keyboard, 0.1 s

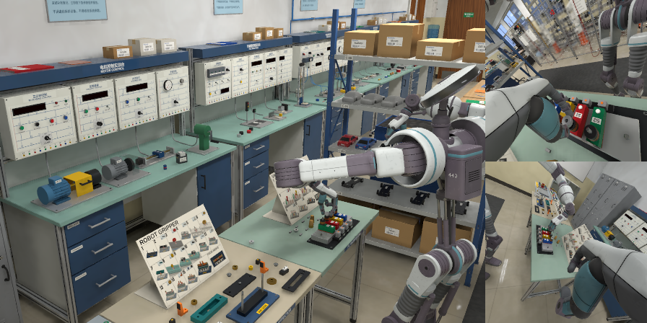R 881 785 2517, 0 100 0, -93 0 -36, 22, tips 24 29 133, 25 88 135, 9 54 92. L 443 1054 2154, 0 100 -1, -98 0 -18, 3, tips 11 -40 153, 34 -73 155, 9 -55 87. Base. Camera 1169, 0 34 94, 100 0 0

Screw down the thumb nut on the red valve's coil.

L> x3
